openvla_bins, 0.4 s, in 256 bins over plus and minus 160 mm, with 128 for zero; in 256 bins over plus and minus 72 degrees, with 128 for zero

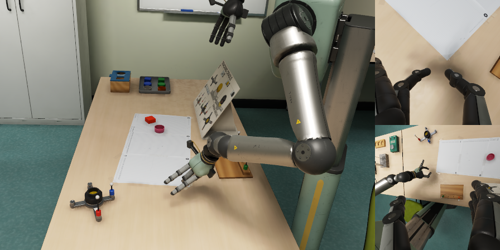R 131 -316 1368, -32 94 10, -20 -17 96, 126, tips 0 -75 145, 23 74 147, 0 74 147, -23 74 147. L 14 197 1347, -37 59 72, 77 -24 59, 27, tips 0 24 145, 23 -103 129, 0 -21 146, -23 -102 129. Base. Camera 1610, 6 -88 -46

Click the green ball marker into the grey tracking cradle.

128 128 128 128 128 128 255 128 128 128 128 128 128 128 128 128 128 128 128 196 113 163 127 153 140 55 128 128 128 128 128 128 128 128 128 128 128 128 128 128 128
